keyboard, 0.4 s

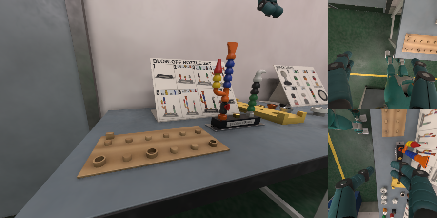R 237 -145 247, 1 100 0, -27 0 96, 36, tips 0 -27 145, 12 26 147, -12 26 147. L -335 -172 192, 0 100 0, 96 0 27, 126, tips 0 75 145, 12 -74 147, -12 -74 147. Base. Head -16 15. Camera 166, 0 26 97, 100 0 0

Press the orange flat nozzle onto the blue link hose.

esc
